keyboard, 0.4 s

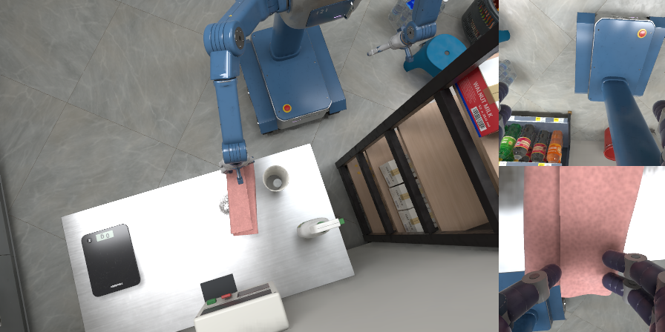R -46 1354 248, 0 100 -1, -97 -1 -26, 36, tips 0 -27 145, 12 26 146, -12 26 146. L 532 1362 709, -7 97 23, -96 0 -29, 126, tips 0 75 145, 12 -74 147, -12 -74 147. Camera 1396, 0 98 18, 100 0 0

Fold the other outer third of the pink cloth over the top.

R> d2 r6 s3 k1 x5 thumb 0 5 0 index 0 -5 0 middle 0 -5 0
